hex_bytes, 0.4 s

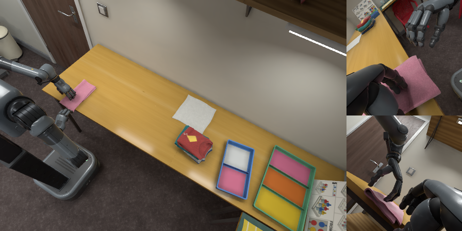R -609 1275 694, 14 65 75, 12 -76 63, 37, tips 17 20 124, 26 73 125, 6 73 125, -15 74 121. L -653 1269 855, -8 100 3, -90 -8 44, 64, tips 16 -7 124, 27 -87 125, 6 -88 125, -16 -87 121. Base. Camera 2115, 10 86 50, 99 -11 0

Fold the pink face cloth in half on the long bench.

7F880380D7F27FF7FE9EF80180E8008008008008008008008008008008147F580A8048027EC5478008008007FF7F37F3800800800800800800800800800
